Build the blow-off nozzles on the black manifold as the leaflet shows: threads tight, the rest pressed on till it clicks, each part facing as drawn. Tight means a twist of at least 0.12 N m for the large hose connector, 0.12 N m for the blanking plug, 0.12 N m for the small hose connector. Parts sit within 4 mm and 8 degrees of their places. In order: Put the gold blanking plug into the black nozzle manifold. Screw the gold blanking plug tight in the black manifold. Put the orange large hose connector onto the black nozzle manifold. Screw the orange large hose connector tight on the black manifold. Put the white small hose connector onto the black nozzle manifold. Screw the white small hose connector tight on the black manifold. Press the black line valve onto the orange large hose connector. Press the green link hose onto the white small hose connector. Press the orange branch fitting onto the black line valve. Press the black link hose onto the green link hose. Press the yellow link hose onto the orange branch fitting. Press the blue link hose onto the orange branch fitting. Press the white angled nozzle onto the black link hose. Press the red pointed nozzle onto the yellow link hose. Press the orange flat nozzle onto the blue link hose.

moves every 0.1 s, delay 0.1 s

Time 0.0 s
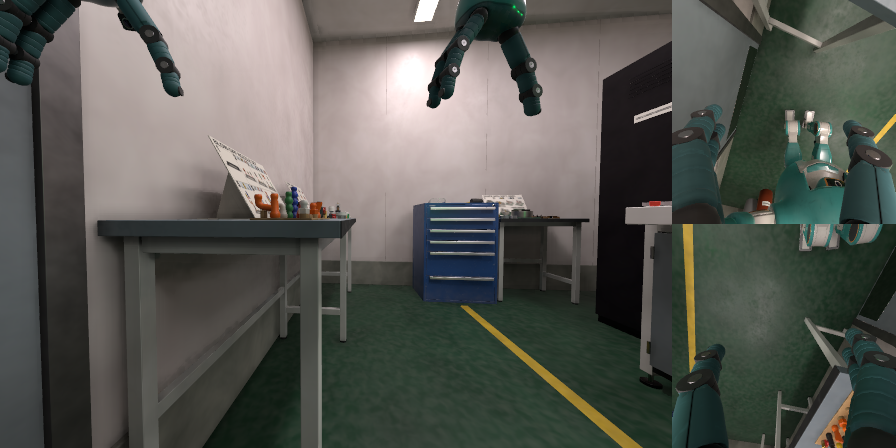C502 R551461325500600500403500477126t500425646i512574647m488574647e607424281 L435461311500600500597500523126t500575645i512426647m488426647e386437267 E487502

hold
R500498500 L500498500
R500493499e500493498 L500493499e501493499
R500487499e499485496 L500487499e501486497
R500482499e498478494 L500481499e502481497
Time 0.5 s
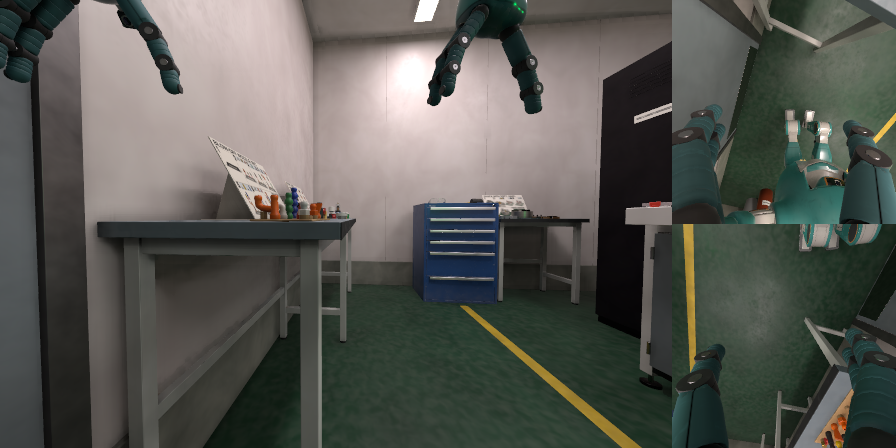C502 R551460325500600500403500477126t500425646i512574647m488574647e607425280 L435460311500600500597500523126t500575645i512426647m488426647e386438266 E487502

R500478500501500500500e497476494 L500478499e503479497
R500475500e497476494 L500475500501500500500e504478498
R500476500e497477495 L500476500e503479498
R500479500e497477496 L500479500e503480498
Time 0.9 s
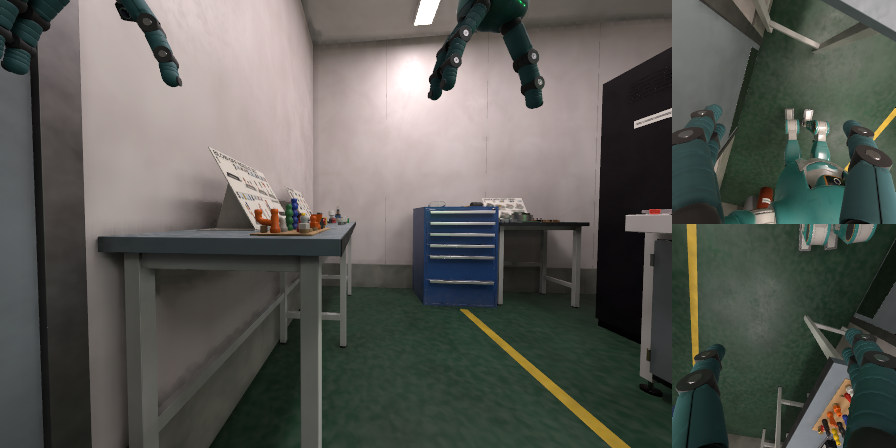C502 R551458324500600501403500477126t500425646i512574647m488574647e606423278 L435458311500600501597500523126t500575645i512426647m488426647e387437265 E487502

R500480500e498478496 L500480500e503480498
R500481500e498479496 L500481500e502480498
R500480500e498479497 L500481500e502480498
R500479500e498478496 L500480500e502479498
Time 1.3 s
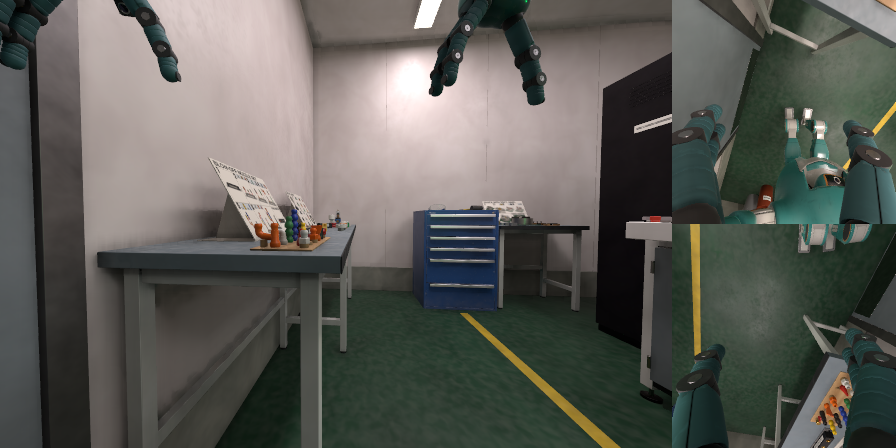C502 R551458324500600501403500477126t500425646i512574647m488574647e605422276 L435457310500600501597500523126t500575645i512426647m488426647e388436264 E487502

R500479500e498477496 L500479500e503479498
R500480500e498477496 L500479500e503479498
R500480500e498477496 L500480500e502479498
R500478500e497476495 L500478500e503478498
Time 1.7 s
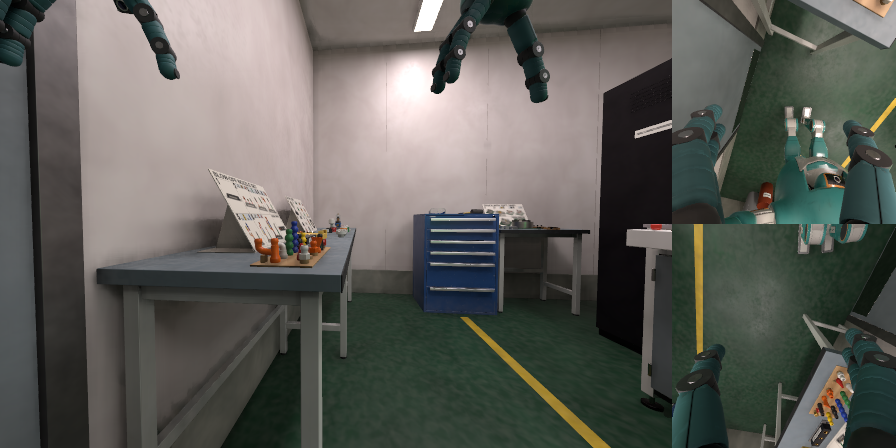C502 R552457323500600501403500477126t500425646i512574647m488574647e604421273 L435457309500600501597500523126t500575645i512426647m488426647e390436262 E487502

R500478500e497476495 L500479500e503479498
R500480500e498477495 L500480500e502480498
R500482500e498477496 L500482500e502480498
R500485500e498476496 L500484501e502481497
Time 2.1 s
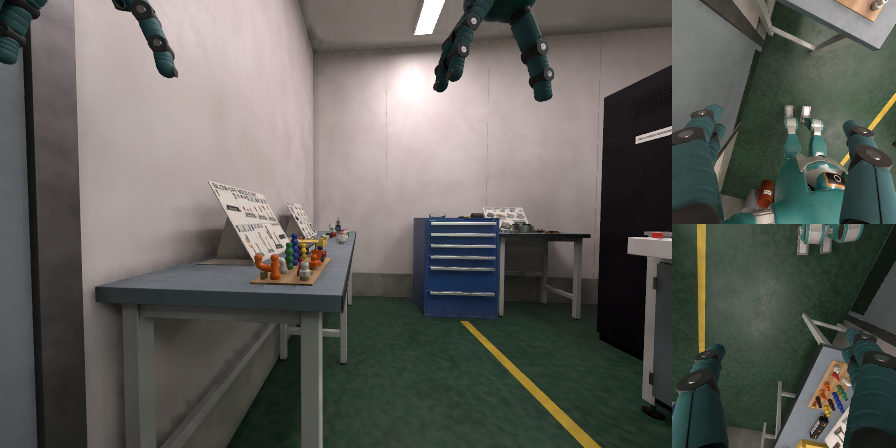C502 R552458322500600501403500477126t500425646i512574647m488574647e603420270 L435457308500600501597500523126t500575645i512426647m488426647e391436259 E487502

R500490501e498478496 L500490501e501484497
R499496502499500500500e498487499 L500497501499500500500e500491499
L499501501
R500501501
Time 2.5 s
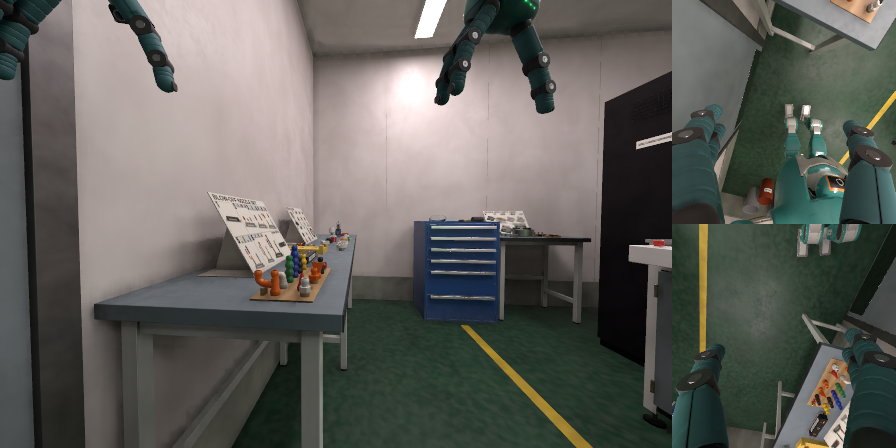C502 R552462321500600500403500477126t500425646i512574647m488574647e602419268 L436462307500600500597500523126t500575645i512426647m488426647e392438257 E487502

L500498500
hold
hold
hold
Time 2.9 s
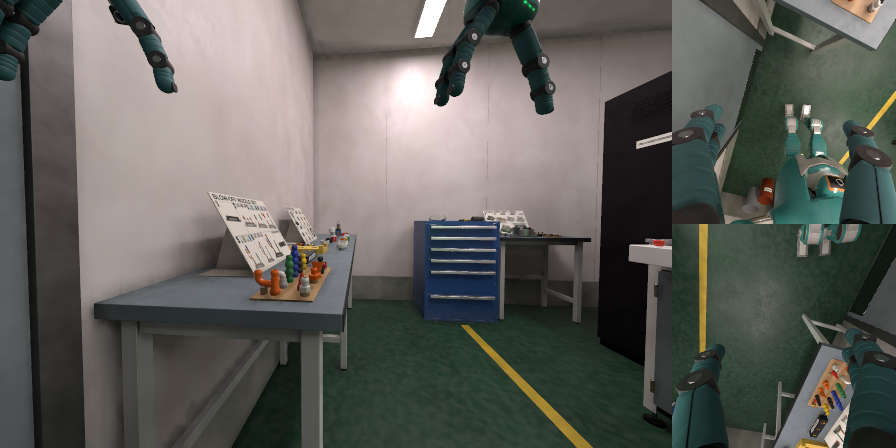C502 R552462321500600500403500477126t500425646i512574647m488574647e602419268 L435462308500600500597500523126t500575645i512426647m488426647e392438258 E487502

L500500500 B501498501
B501496503
B501495505
B502493507
B503491508
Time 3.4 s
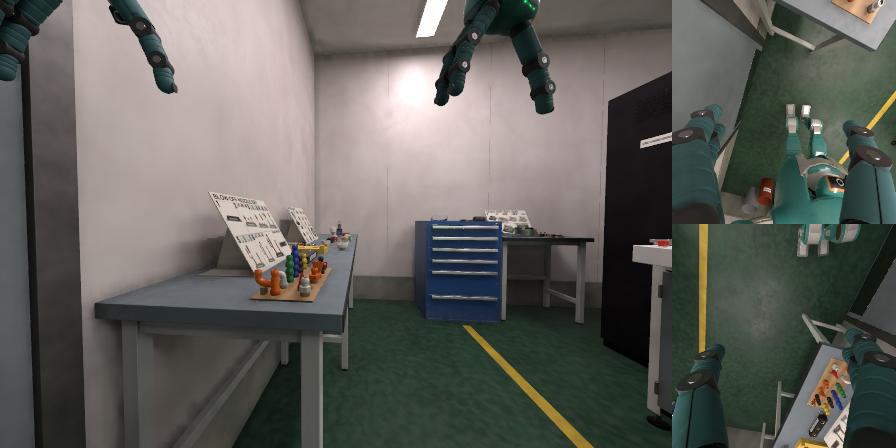C502 R552462321500600500403500477126t500425646i512574647m488574647e602419268 L435462308500600500597500523126t500575645i512426647m488426647e392438258 E487502

B504489510
B504488511
B505486513
B505484514
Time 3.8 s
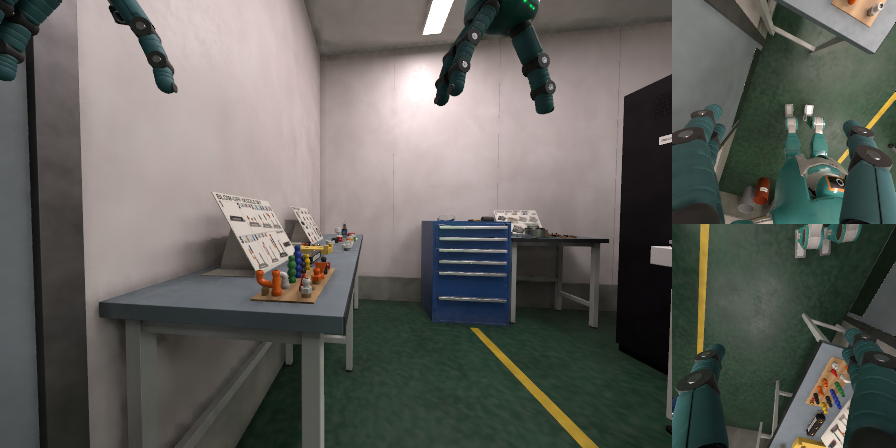C502 R552462321500600500403500477126t500425646i512574647m488574647e602419268 L435462308500600500597500523126t500575645i512426647m488426647e392438258 E487502

B505483516
B506481518
B507480519
B508478520
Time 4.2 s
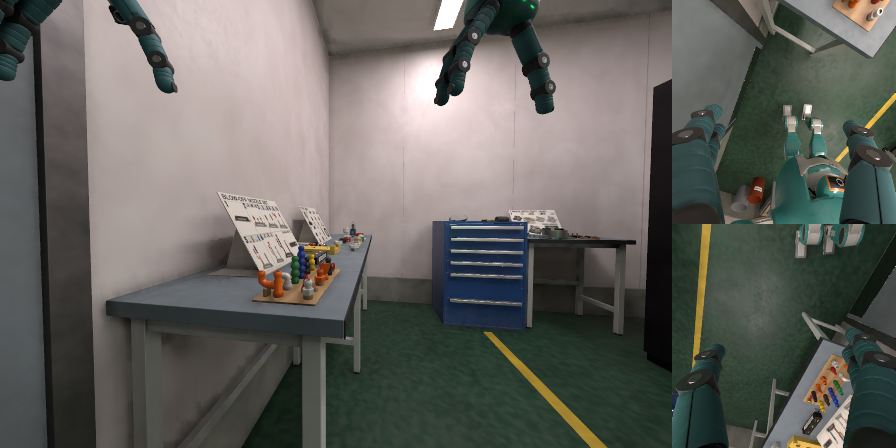C502 R552462321500600500403500477126t500425646i512574647m488574647e602419268 L435462308500600500597500523126t500575645i512426647m488426647e392438258 E487502

B508476521
B508475523
B509474524
B509473525
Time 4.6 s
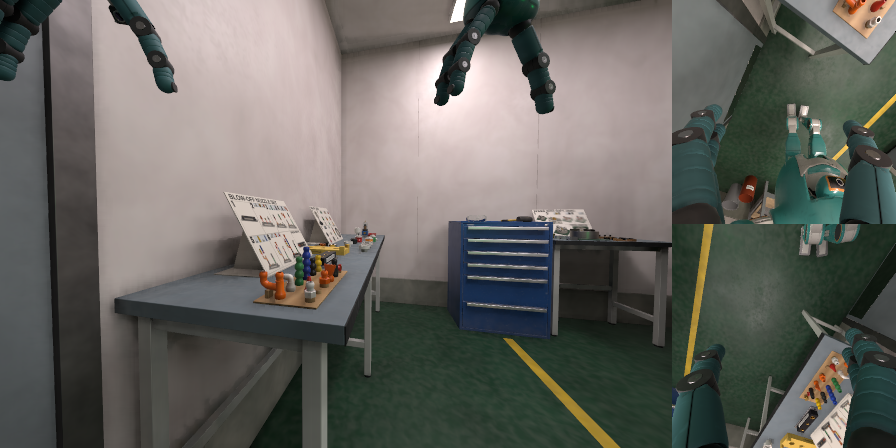C502 R552462321500600500403500477126t500425646i512574647m488574647e602419268 L435462308500600500597500523126t500575645i512426647m488426647e392438258 E487502

B510471527
B510470528
B511469529
B511468529
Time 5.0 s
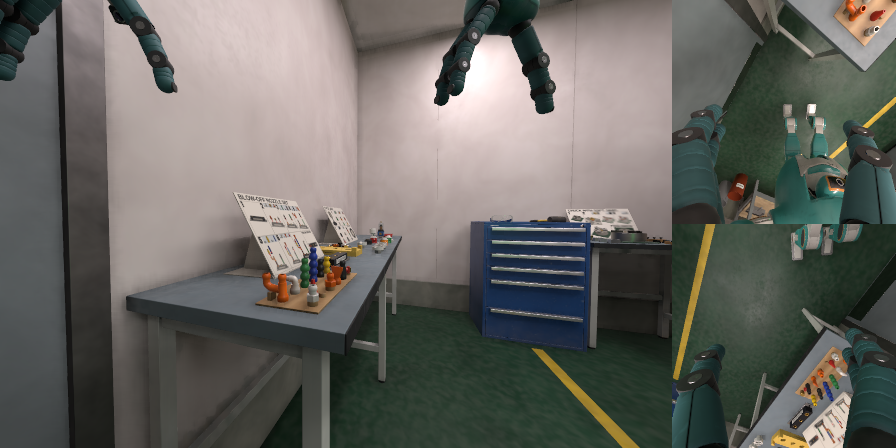C502 R552462321500600500403500477126t500425646i512574647m488574647e602419268 L435462308500600500597500523126t500575645i512426647m488426647e392438258 E487502

B511467530
B512466532
B512465533
B512464533
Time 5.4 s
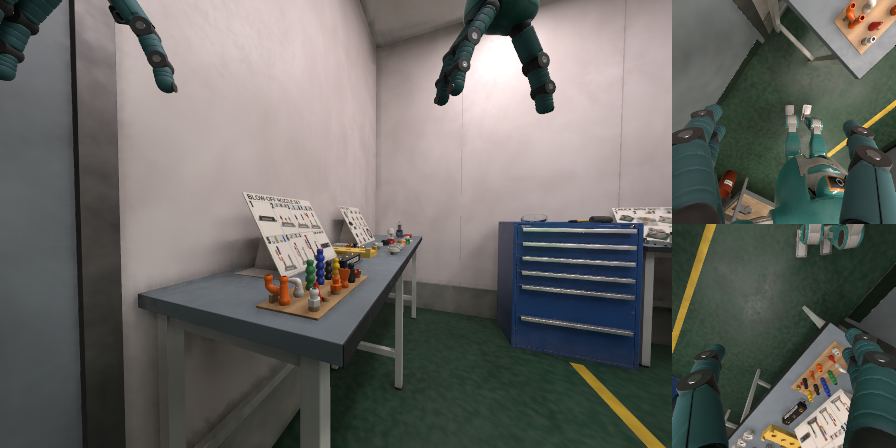C502 R552462321500600500403500477126t500425646i512574647m488574647e602419268 L435462308500600500597500523126t500575645i512426647m488426647e392438258 E487502

B513463533
B513462534
B513462535
B513462536
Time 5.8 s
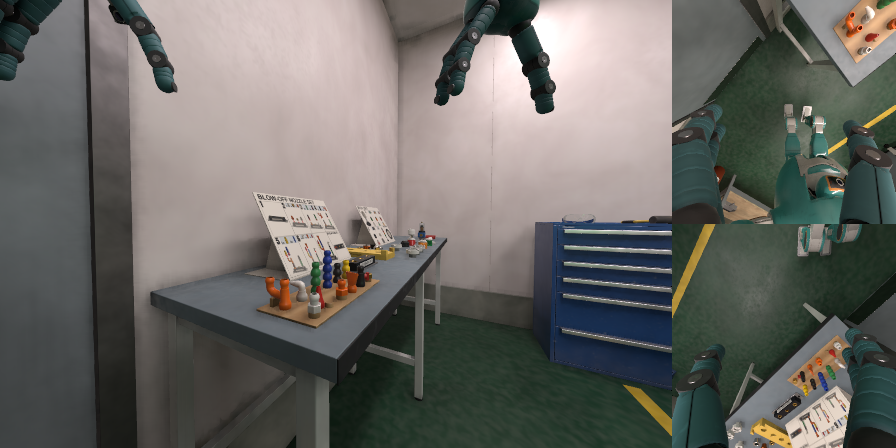C502 R552462321500600500403500477126t500425646i512574647m488574647e602419268 L435462308500600500597500523126t500575645i512426647m488426647e392438258 E487502

B514461536
B514461536
B514461536
B514460537
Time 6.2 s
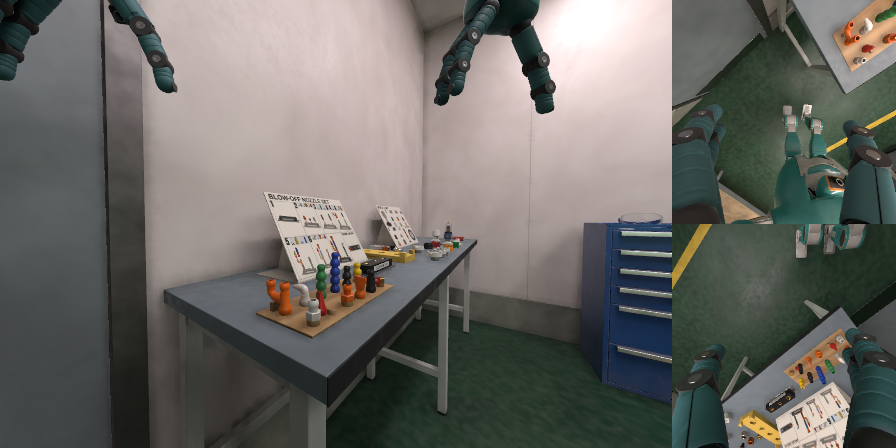C502 R552462321500600500403500477126t500425646i512574647m488574647e602419268 L435462308500600500597500523126t500575645i512426647m488426647e392438258 E487502

B514460537
B513460537
B513460537
B514461536
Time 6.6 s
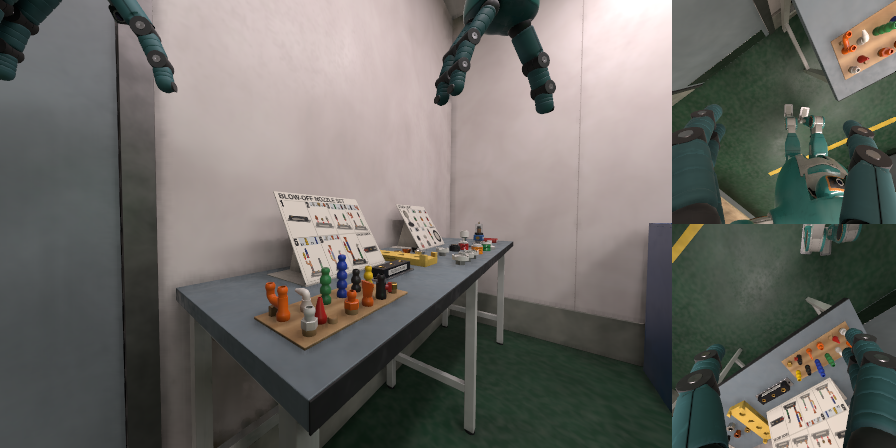C502 R552462321500600500403500477126t500425646i512574647m488574647e602419268 L435462308500600500597500523126t500575645i512426647m488426647e392438258 E487502

B514461536
B514461536
B514461536
B513461536
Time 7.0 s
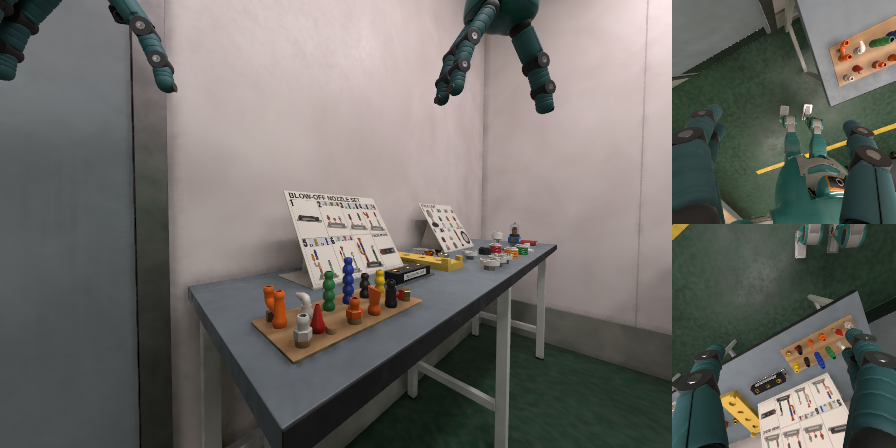C502 R552462321500600500403500477126t500425646i512574647m488574647e602419268 L435462308500600500597500523126t500575645i512426647m488426647e392438258 E487502

B513462535
B513463534
B513464534
B512464533
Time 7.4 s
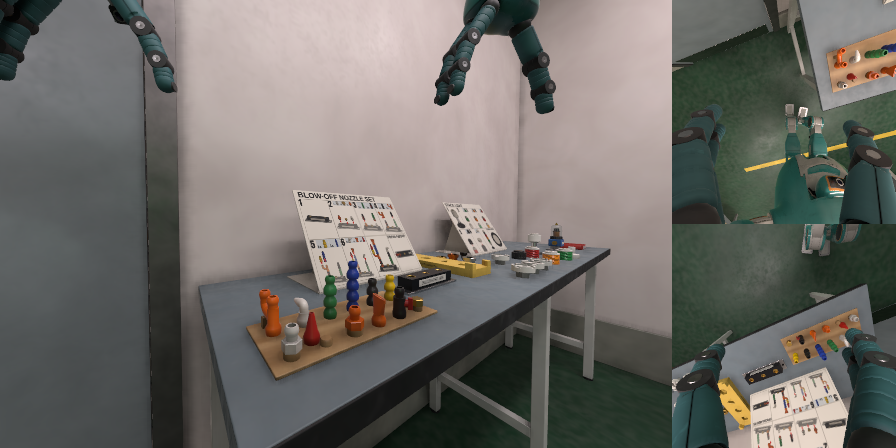C502 R552462321500600500403500477126t500425646i512574647m488574647e602419268 L435462308500600500597500523126t500575645i512426647m488426647e392438258 E487502

B512465532
B512466531
B511467531
B511467530
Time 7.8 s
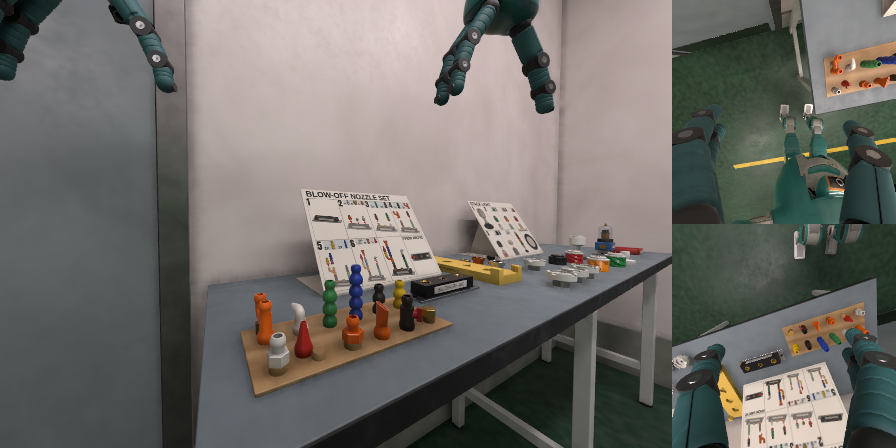C502 R552462321500600500403500477126t500425646i512574647m488574647e602419268 L435462308500600500597500523126t500575645i512426647m488426647e392438258 E487502

B511469529
B510470528
B510471526
B509472525
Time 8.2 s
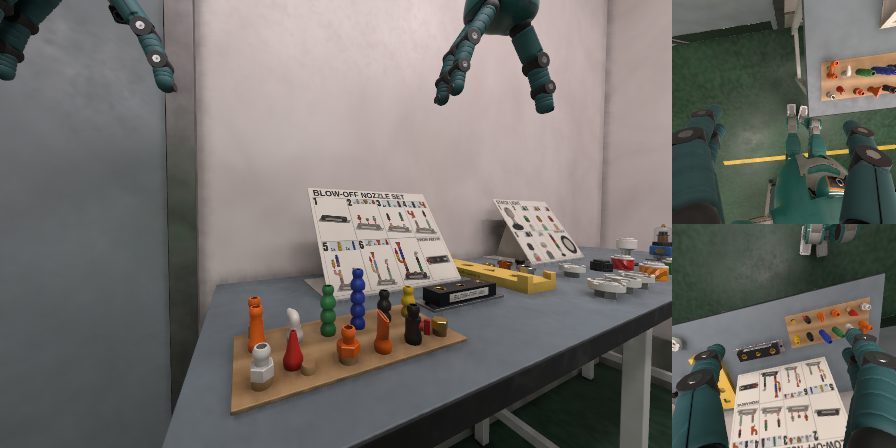C502 R552462321500600500403500477126t500425646i512574647m488574647e602419268 L435462308500600500597500523126t500575645i512426647m488426647e392438257 E487502

B509474524
B508476523
B508477521
B507478520
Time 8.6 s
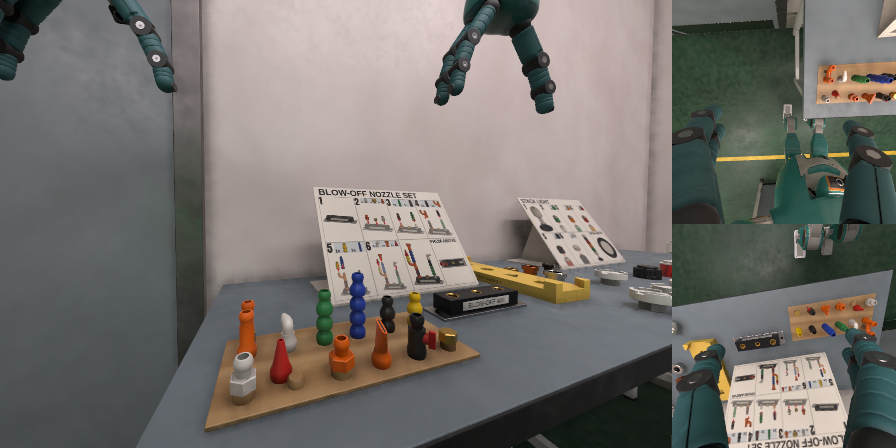C502 R552462321500600500403500477126t500425646i512574647m488574647e602419268 L435462308500600500597500523126t500575645i512426647m488426647e392438257 E487502

B507479519
B506481518
B506483516
B505485514
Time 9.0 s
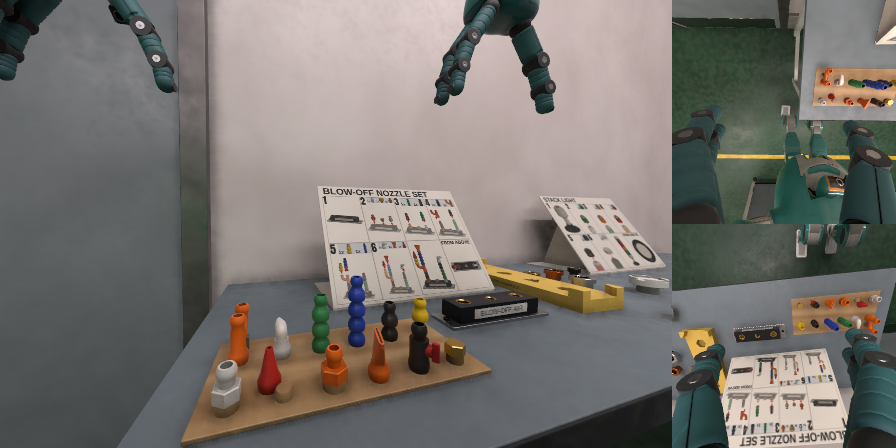C502 R552462321500600500403500477126t500425646i512574647m488574647e602419268 L435462308500600500597500523126t500575645i512426647m488426647e392438257 E487502

B504486512
B504487511
B504489510
B503491508
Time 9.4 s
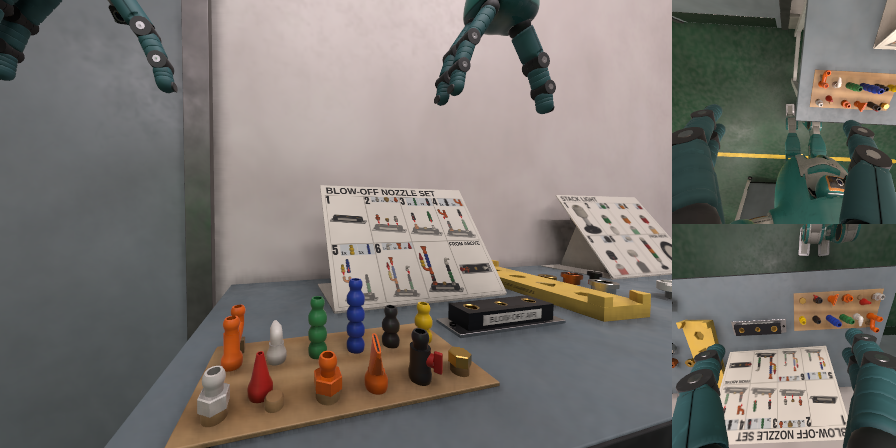C502 R552462321500600500403500477126t500425646i512574647m488574647e602419268 L435462308500600500597500523126t500575645i512426647m488426647e392438258 E487502

B502493506
B501495505
B501497503
hold
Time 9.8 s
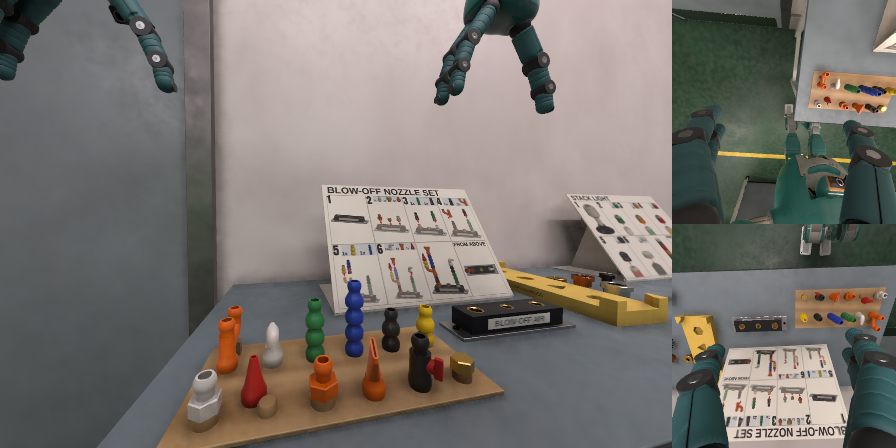C502 R552462321500600500403500477126t500425646i512574647m488574647e602419268 L435462308500600500597500523126t500575645i512426647m488426647e392438258 E487502

hold
hold
hold
hold
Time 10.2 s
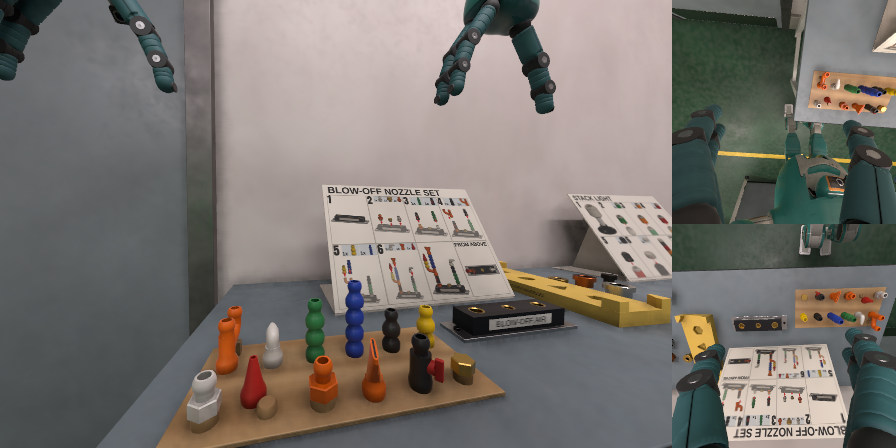C502 R552462321500600500403500477126t500425646i512574647m488574647e602419268 L435462308500600500597500523126t500575645i512426647m488426647e392438258 E487502

hold
hold
E499504
E496520
E492542
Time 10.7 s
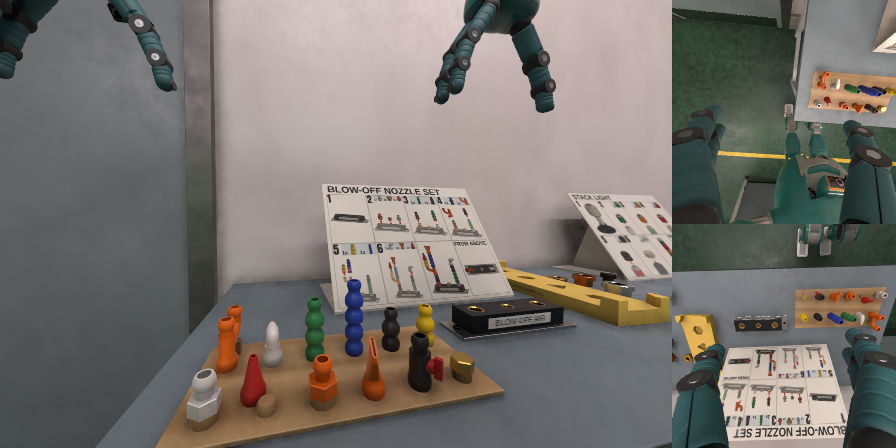C503 R552462321500600500403500476126t500425646i512574647m488574647e602418268 L435462307500600500597500524126t500575645i512426647m488426647e392437257 E487502

E490554
E491546
hold
hold
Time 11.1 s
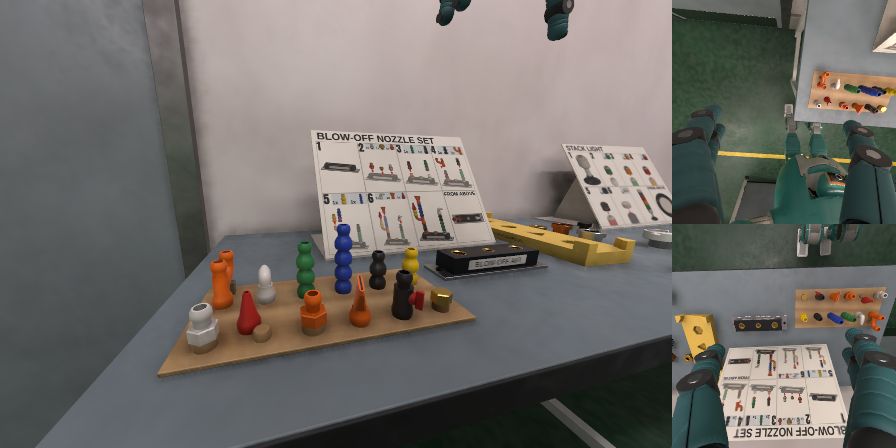C514 R548457322500600500404500473126t500425646i512574647m488574647e601414271 L432457304500600500596500527126t500575645i512426647m488426647e391433252 E485514

hold
hold
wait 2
R500502500500501500500t500501500i500499500m500499500
R497511497500505500500t500509500i500491500m500491500e504505503 L499500500
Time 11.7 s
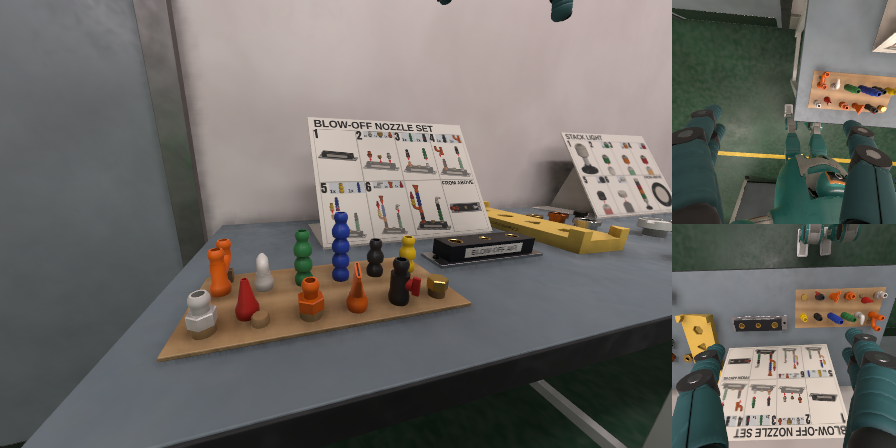C515 R548456323500600500404500472126t500425646i512574647m488574647e600413272 L432456304500600500596500528126t500575645i512426647m488426647e391432252 E484515

R494523495500510500500t500512500i500488500m500488500e507509505 L497500499e499496496
R492535494500515500500t500511500i500489500m500489500e507508505 L495500498e497494492
R490543494500519500500t500508499i500490499m500490499 L493499496e496495491
R490548493500521500500t500507500i500489500m500489500e504508507 L491500496e495497491
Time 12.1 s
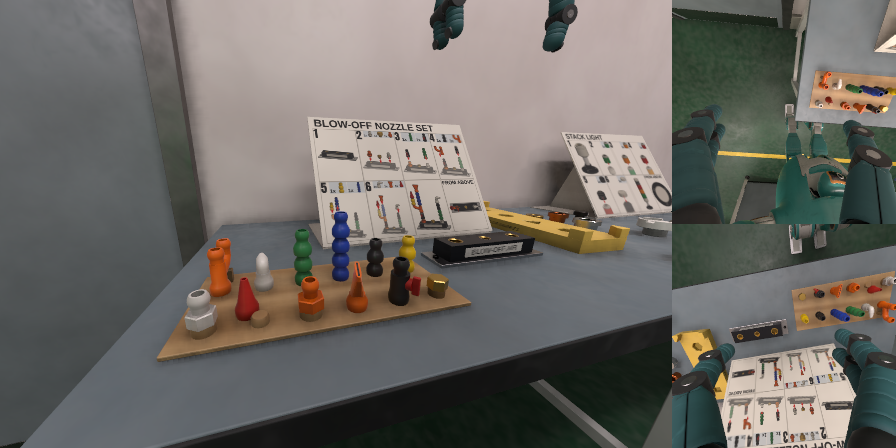C515 R545468320500600500400500490107t500437646i512561647m488561647e602416273 L430456303500600500596500528126t500575645i512426647m488426647e390431250 E484515

R490550492500521500500t500506500i500489500m500489500e503510510 L490501495e494498490
R490549492500521501500t500506500i500488500m500488500 L489500495e494496489
R490550491500522501500t500507500i500489500m500489500 L488500494e494497489
R490551491500522501500t500507500i500489500m500489500e494508513 L488500493e494498488
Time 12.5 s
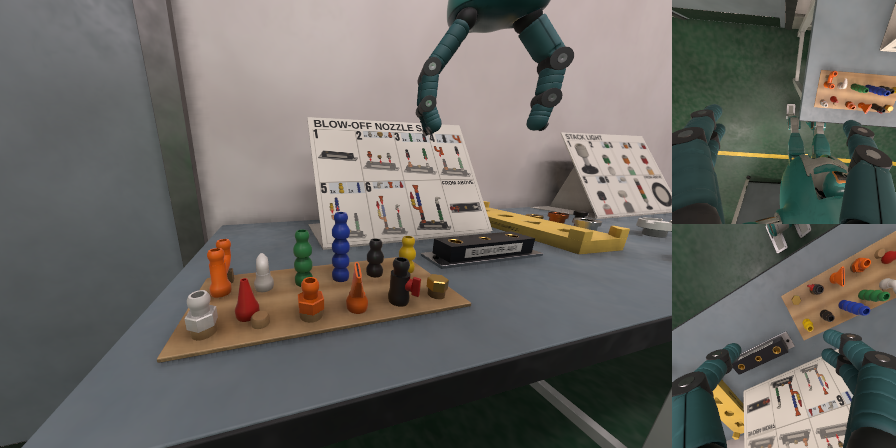C515 R540490317500600500403500523087t500444646i512548647m488548647e603419277 L425456301500600500596500528126t500575645i512426647m488426647e387430246 E484515

R490551492500522500500t500508500i500488500m500488500e494513518 L488500494e494498489
R490548493500521500500t500509500i500488500m500488500e493516520 L488499496e495497490
R490545493500520501500t500509500i500488500m500488500e493518520 L489499496e496497490
R492540493500518501500t500509500i500488500m500488500e495519518 L490500496e496498491
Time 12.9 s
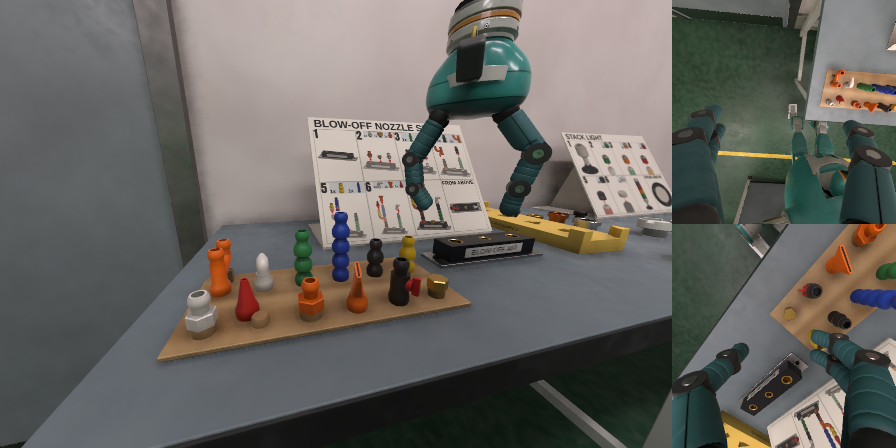C515 R536512313501600500415501553064t500454646i512535647m488535647e598423285 L420456298500600500596500528126t500575645i512426647m488426647e385428241 E484515

R493533493501515501500t500509500i500495500m500495500e495518516 L492500496e497497492
R494525495501511501500t500512500i500494500m500494500e496515512 L495500497e498497494
R496517497500507500500t500512500e498512509 L497500498e500497495
R498508498500504500500i500499500m500499500e499508505
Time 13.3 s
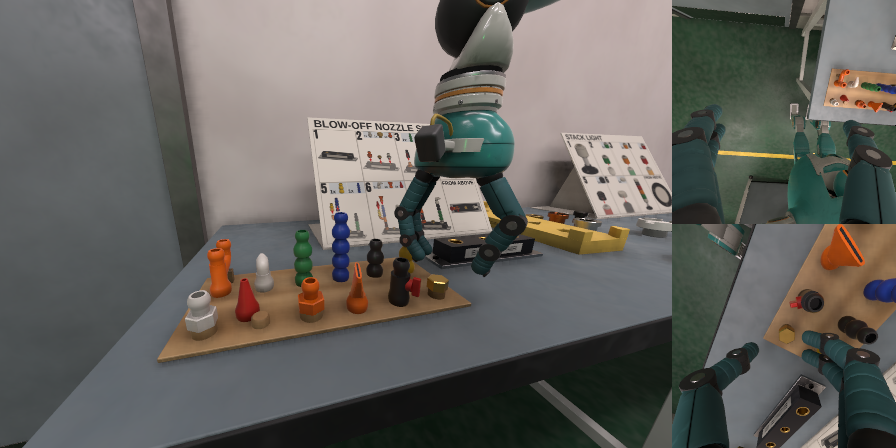C515 R533526311500600500428500569044t500465646i512527647m488527647e596431292 L417456297500600500596500528126t500575645i512426647m488426647e384427237 E484515

R499502500t500506498i500493498m500493498
Rt500504500i500499500m500499500 L500500500
Rt500506499i500495499m500495499
R500501500t500502501i500502501m500502501
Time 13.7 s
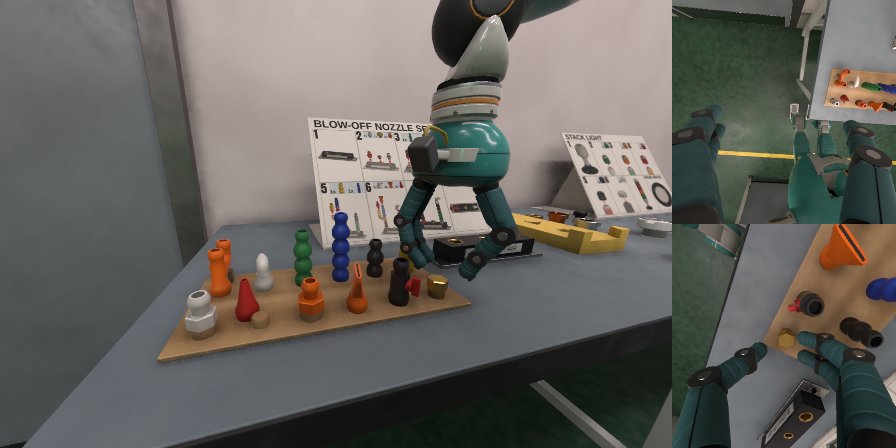C515 R532527311500600500429500571032t500473645i512522646m488522646e595433293 L417456297500600500596500528126t500575645i512426647m488426647e384427236 E484515

R500507501500501500500
R500513502e497509506
R500513502i500501500m500501500e499511506
R500510501e500508504
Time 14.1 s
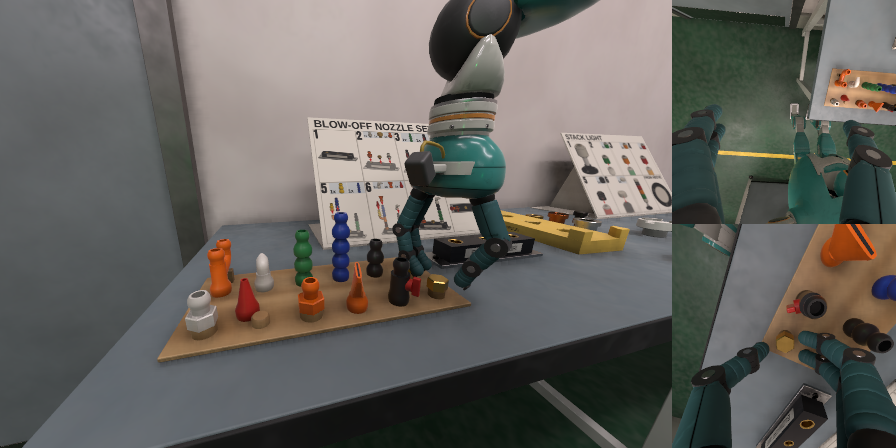C515 R532531311500600500430500571032t500475646i512524647m488524647e595434294 L417456297500600500596500528126t500575645i512426647m488426647e384427236 E484515

R500505500
hold
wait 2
Rt500505500i500496500m500496500
R499500500t500506500i500495500m500495500
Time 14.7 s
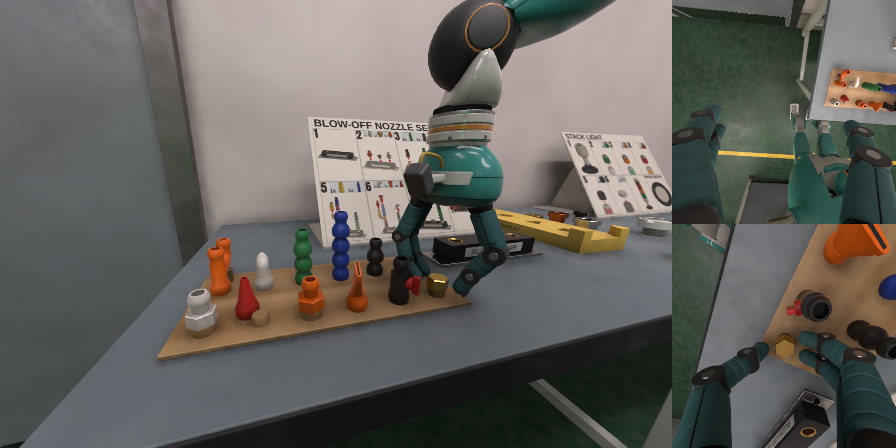C515 R532532311500600500430500571032t500475646i512524647m488524647e595436295 L417456297500600500596500528126t500575645i512426647m488426647e384426236 E484515

Rt500506500i500495500m500495500
Rt500506500i500495500m500495500
Rt500506500i500495500m500495500
Rt500506500i500495500m500495500
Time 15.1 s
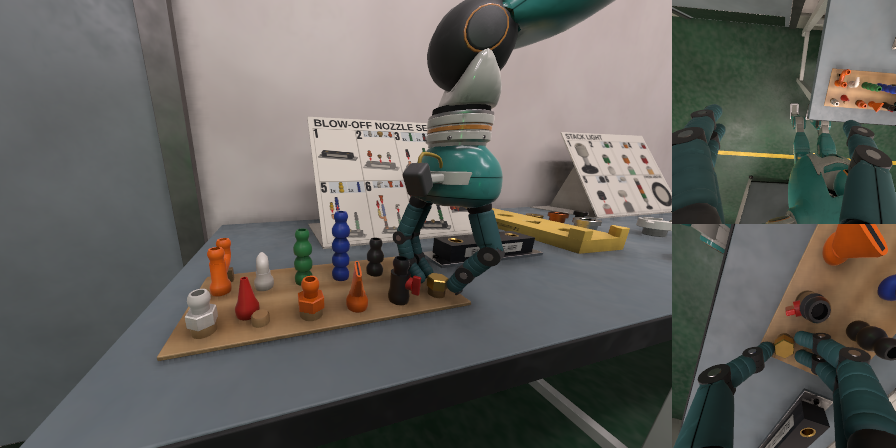C515 R532532311500600500430500571020t500481646i512519647m488519647e594436296 L417456297500600500596500528126t500575645i512426647m488426647e384426237 E484515

Rt500501500i500495500m500495500
Rt500503499i500498500m500499500
Rt500512495i500492497m500492497
Rt500522490i500485494m500486494
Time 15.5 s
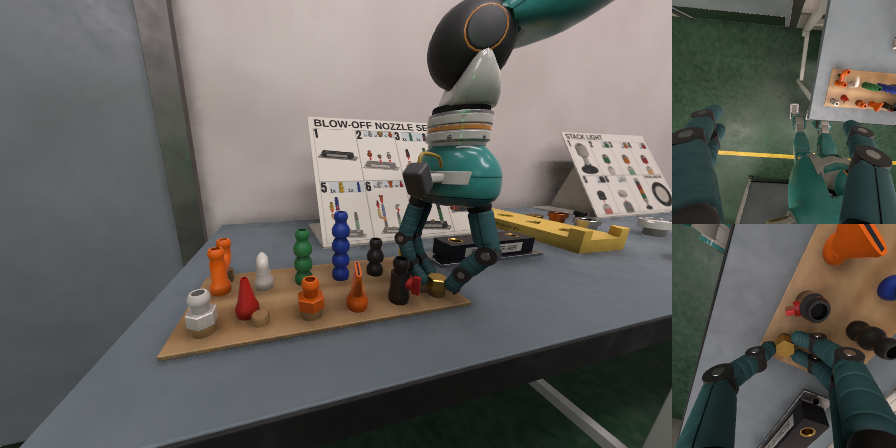C515 R532532311500600500430500571016t500483646i512516647m488516647e594436296 L417456297500600500596500528126t500575645i512426647m488426647e384426237 E484515

Rt500527486i500480491m500481491
hold
R500498501i500480491m500481492
R500489502500499500500
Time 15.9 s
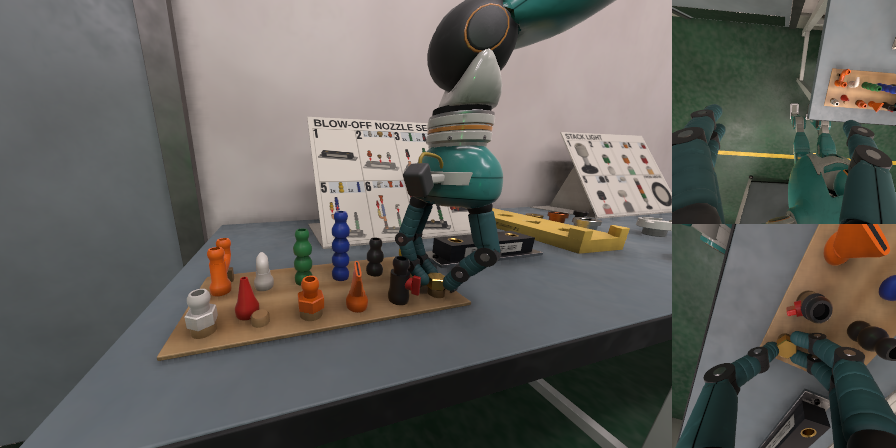C515 R532533311500600500430500571011t500487645i512515647m488514646e594436296 L417456297500600500596500528126t500575645i512426647m488426647e384426237 E484515

R503480505500496500500
R515481515500487501500i500480491
R527487525499478501500
R533491531499473501500
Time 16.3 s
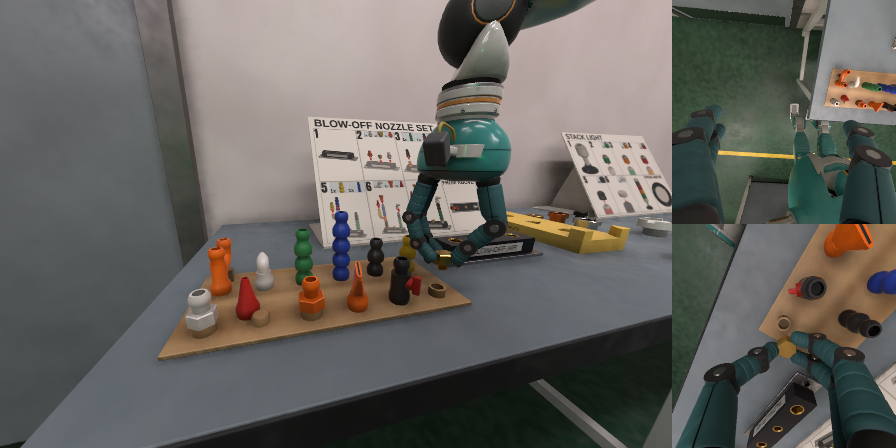C515 R537525316499600500420499560011t500487645i512515647m488514646e599435293 L417456297500600500596500528126t500575645i512426647m488426647e384426237 E484515

R535494532500472501500
R535494533501471501500
R534494533501471501500
R533494533501472501500
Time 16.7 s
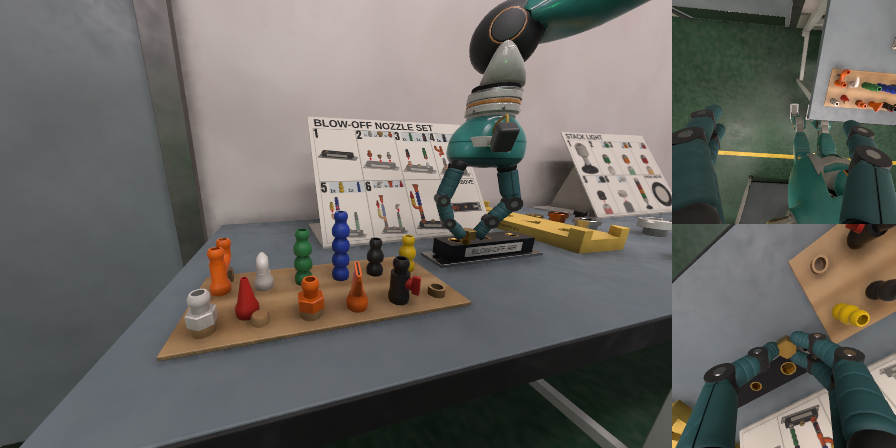C515 R552522330497600499402497522011t500487645i512515647m488514646e608438288 L417456297500600500596500528126t500575645i512426647m488426647e384426236 E484515

R532495531501473501500
R528496526501477501500
R522497520501481500500
R514503512501487500500
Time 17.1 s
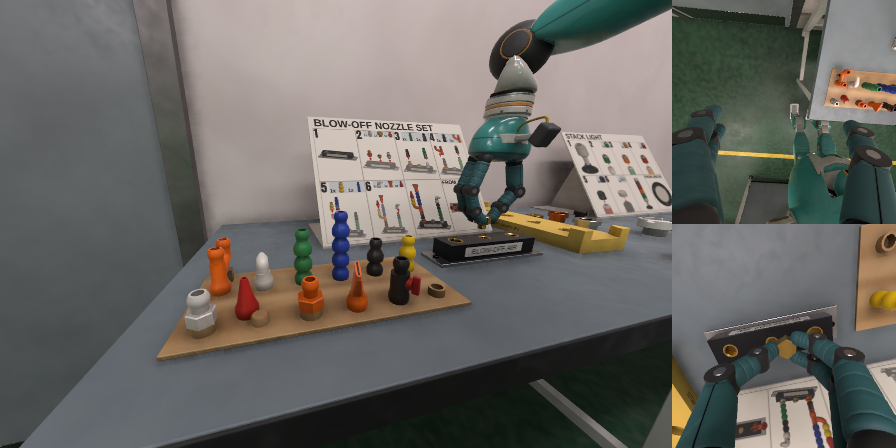C515 R565520343495600499401495485010t500487645i512515647m488514646e611441287 L417456297500600500596500528126t500575645i512426647m488426647e384426236 E484515

R507508506500492500500
R502507502
hold
hold
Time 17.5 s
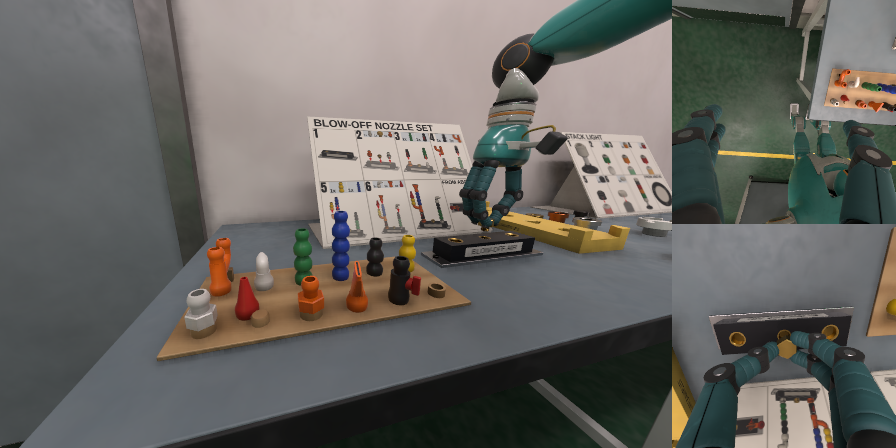C515 R567523346496600498403495475010t500487645i512515647m488514646e611442288 L417456297500600500596500528126t500575645i512426647m488426647e384426236 E484515

hold
R500501500501500500500
R501503500
R501504499500500501500
R501505499500500501500
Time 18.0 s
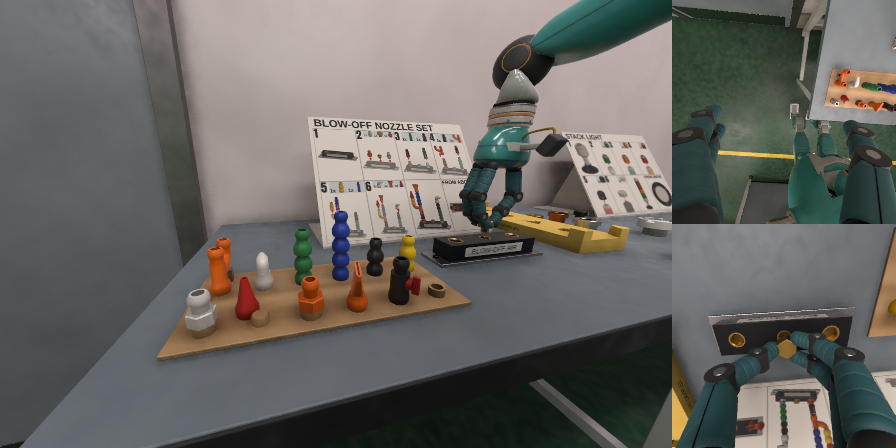C515 R567523345496600499403496475010t500487645i512515647m488514646e611442288 L417456297500600500596500528126t500575645i512426647m488426647e384426237 E484515

R501505499
R501504500
R500504500
R499505500e501504501
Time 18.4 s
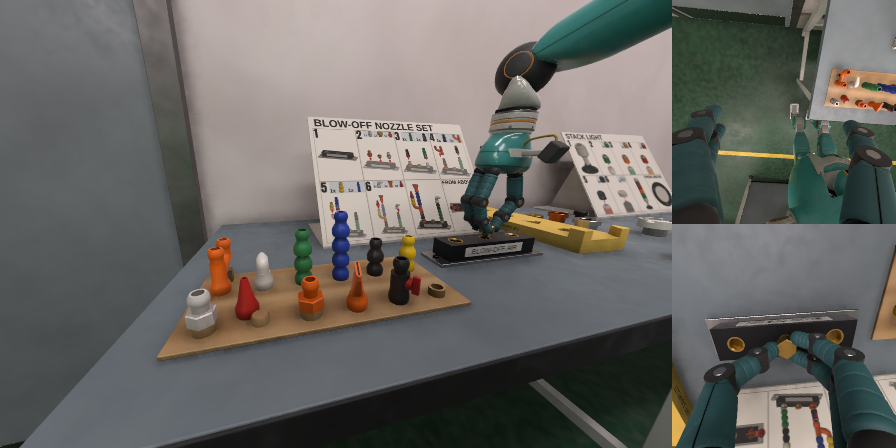C515 R568525345495600499403495475010t500487645i512515647m488514646e612442288 L417456297500600500596500528126t500575645i512426647m488426647e384426237 E484515

R499505500
R500505500
R500505499
R500500500
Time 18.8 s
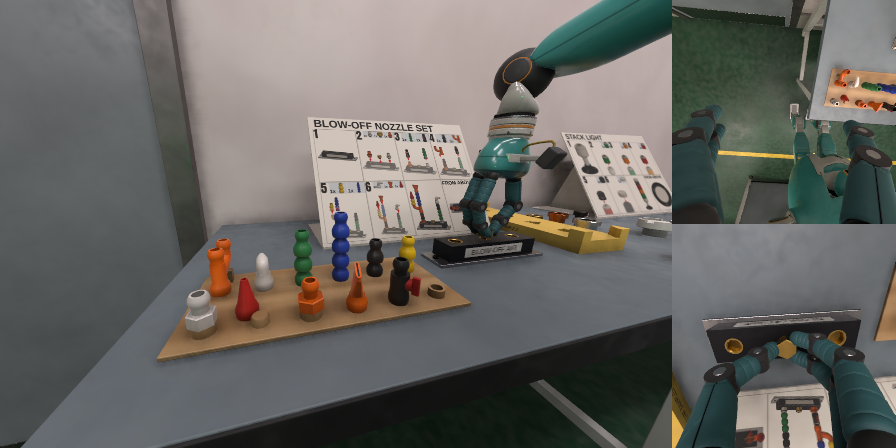C515 R568527345495600499403495475010t500487645i512515646m488514646e612444288 L417456297500600500596500528126t500575645i512426647m488426647e384427237 E484515

hold
hold
Rt500523489i500480491
hold
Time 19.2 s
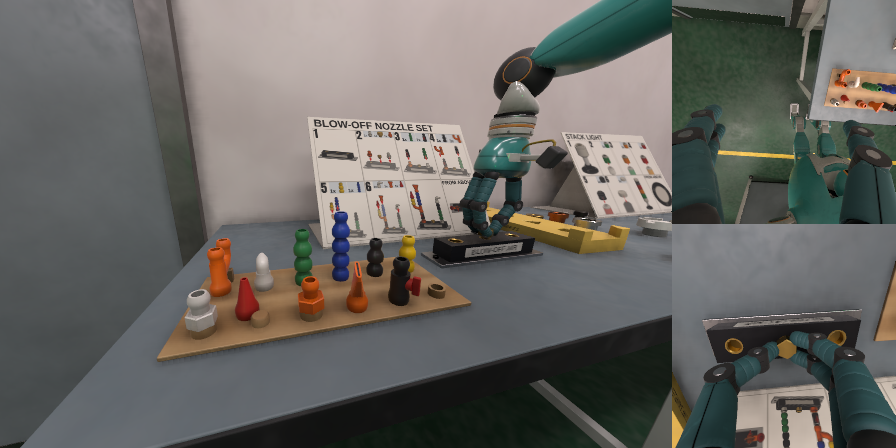C515 R568527345495600499403495475010t500487645i512515646m488514646e612444288 L417456297500600500596500528126t500575645i512426647m488426647e384427236 E484515

hold
R499501499500508500500
R498502499500518500500
R498501499500532500500
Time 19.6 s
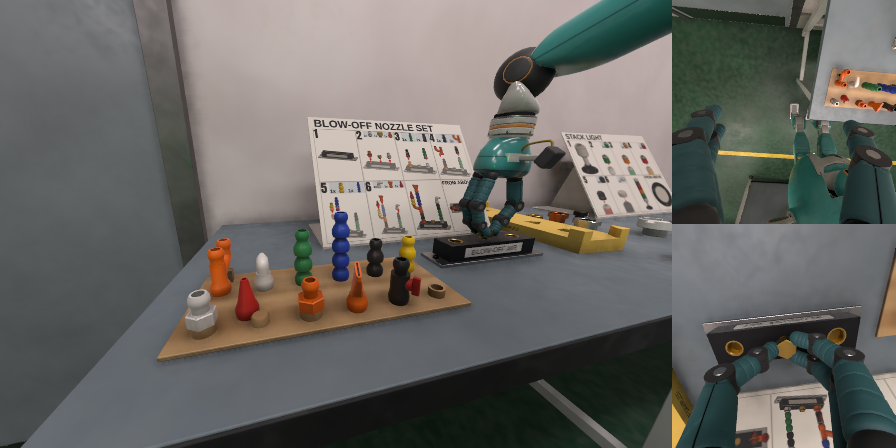C515 R568527345495600500402495483010t500487645i512514646m488514646e612444288 L417456297500600500596500528126t500575645i512426647m488426647e384427236 E484515

R498501499500545500500
R498501500500551500500
R499501500500552501500
R499501501501552501500
